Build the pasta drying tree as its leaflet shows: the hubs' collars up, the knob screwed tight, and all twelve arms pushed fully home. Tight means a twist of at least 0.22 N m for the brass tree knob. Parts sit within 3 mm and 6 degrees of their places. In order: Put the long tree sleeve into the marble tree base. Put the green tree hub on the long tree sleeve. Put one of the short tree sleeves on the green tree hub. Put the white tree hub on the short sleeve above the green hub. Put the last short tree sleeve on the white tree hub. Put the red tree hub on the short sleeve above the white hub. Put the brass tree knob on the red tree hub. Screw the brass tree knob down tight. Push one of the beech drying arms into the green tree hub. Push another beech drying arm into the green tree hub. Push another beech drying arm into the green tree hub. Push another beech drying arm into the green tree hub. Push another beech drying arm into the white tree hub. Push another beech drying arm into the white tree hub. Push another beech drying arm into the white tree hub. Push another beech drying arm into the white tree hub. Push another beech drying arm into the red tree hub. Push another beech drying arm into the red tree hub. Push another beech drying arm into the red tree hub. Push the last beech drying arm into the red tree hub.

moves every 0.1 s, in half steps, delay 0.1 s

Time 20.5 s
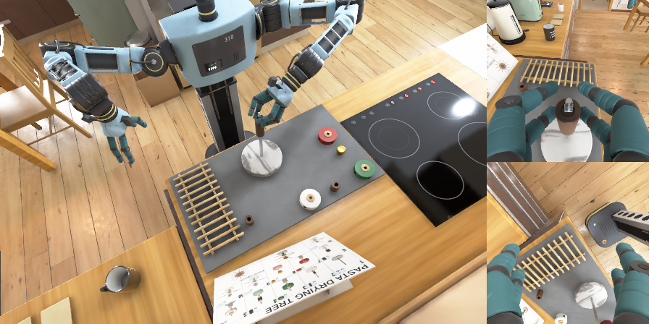C561 R397656358500600501512499599111t519434631i519566631m481566631r481434631e346617413 L497664377428553455446499584022t519519631i519481631m481480631r481521631e578632466

L502602504m500521491
L500600504
L500600504r500478491e500542489
L499600503e496542484
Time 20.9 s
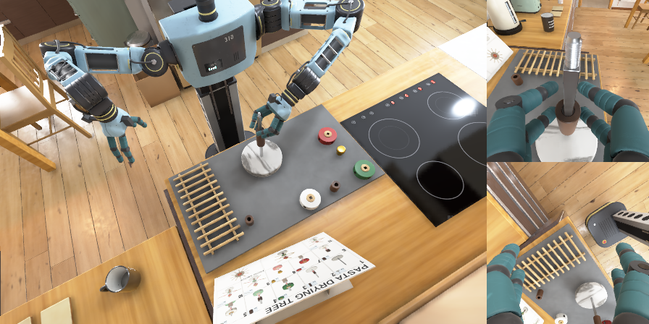C561 R397656358500600501512499599111t519434631i519566631m481566631r481434631e346617413 L497678377428553455446499584022t519519631i519481631m481480631r481521631e579638465

L502596504m500522491e497538488
L502588504
L502570504r500477491
L499550503t500509500i500491500m500513493r500486493
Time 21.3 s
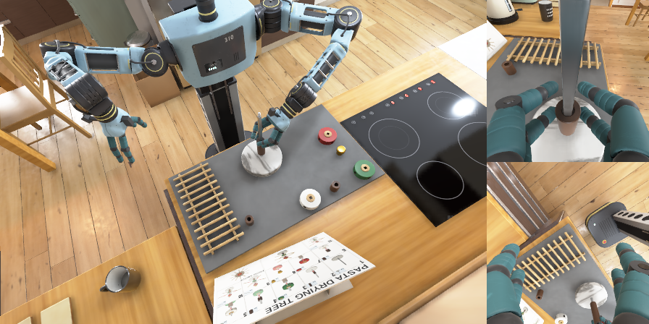C561 R397656358500600501512499599111t519434631i519566631m481566631r481434631e346618413 L497694377428553455446499584022t519519631i519481631m481480631r481521631e578644463

Lt500521500i500479500m500500497r500500497
L501508502t500522500i500478500m500493498r500506498
Li500483500m500490499r500510499
Lm500487500r500513500
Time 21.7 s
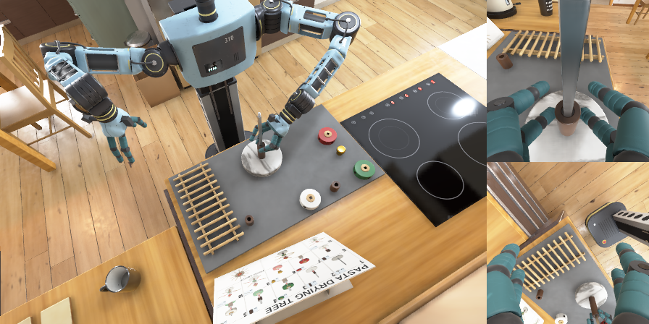C561 R397656358500600501512499599111t519434631i519566631m481566631r481434631e346618413 L497701377428553455446499584053t519536631i519466631m481477629r481522630e578648462

Lm500485501r500515501
Lm500487502r500513502
Lr500509501
Lm500495501r500505501
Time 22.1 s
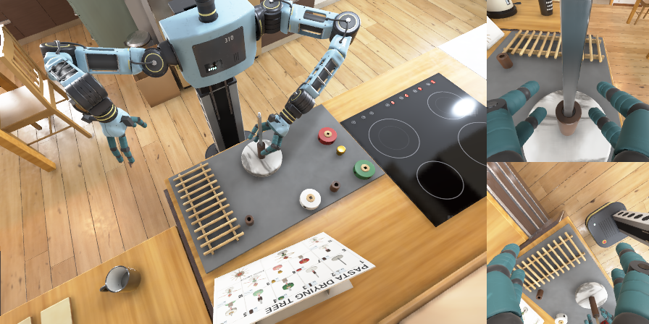C561 R397656358500600501512499599111t519434631i519566631m481566631r481434631e346618413 L497700377428553455446499584069t519542631i519458631m481461631r481539631e578648462

Lr500503500
L502500504
L516498513
L536496524t500502500i500498500m500497500r500503500
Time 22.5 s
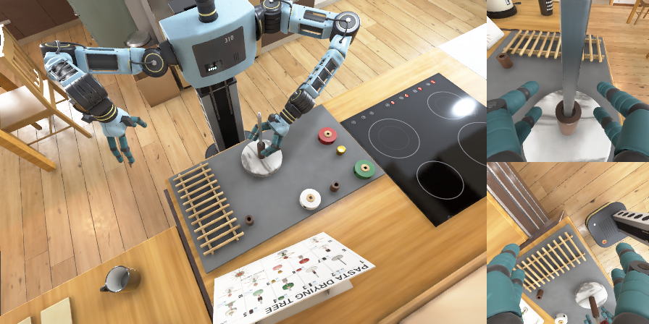C561 R397656358500600501512499599111t519434631i519566631m481566631r481434631e346618413 L497701377428553455446499584069t519542631i519458631m481458631r481542631e578648462

L568492538500496500500t500513500i500487500m500487500r500513500
L600490547500492500500
L621490540500486500500
L629494523499478498500e510496589
